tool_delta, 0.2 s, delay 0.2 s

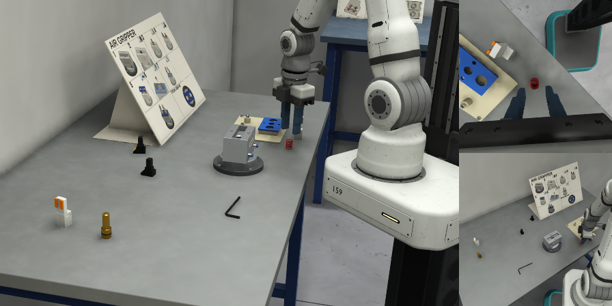R 183 619 1728, 0 100 1, 59 0 -81, 34. Base. Camera 681, 1 37 93, 100 -4 0

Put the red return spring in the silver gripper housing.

R501498518
